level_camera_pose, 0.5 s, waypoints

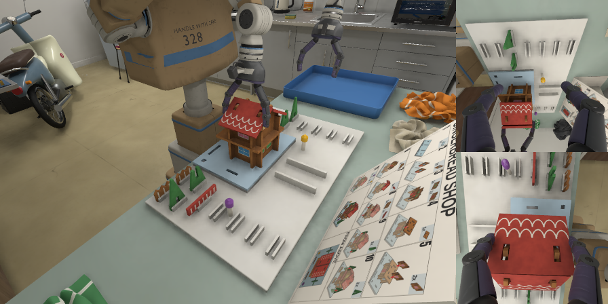R 23 339 605, -13 98 -17, -79 0 62, 122, tips 0 -70 146, 0 68 147. L 273 297 804, -22 94 -27, 79 1 -62, 100, tips 0 59 146, 0 -58 146. Base. Camera 528, -4 61 79, 100 7 0
R506585401487598483421500562122t500500500i500500500 L568574451478594473579501438100t500500500i500500500 B500500500

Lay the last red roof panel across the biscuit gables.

R506587401487598483421500562107t500526504i500455502
